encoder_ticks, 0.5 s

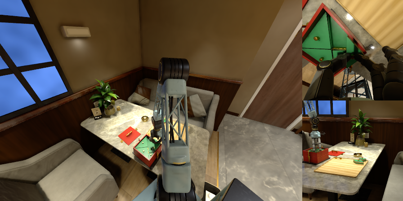R joints 38 33 7 133 -15 15 102, 452 -240 173, 0 0 -100, -49 -87 0, 8, tips 0 -17 176, 30 94 176, 0 14 177, -30 98 175. Torso joints 601. Base. Camera 12 150 1023, 67 -50 -55, -60 -80 0
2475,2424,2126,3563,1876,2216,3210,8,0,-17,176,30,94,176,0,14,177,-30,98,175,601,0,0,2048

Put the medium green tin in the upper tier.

2482,2435,2130,3562,1875,2205,3202,0,0,-8,172,30,95,176,0,1,172,-30,98,175,601,0,0,2048
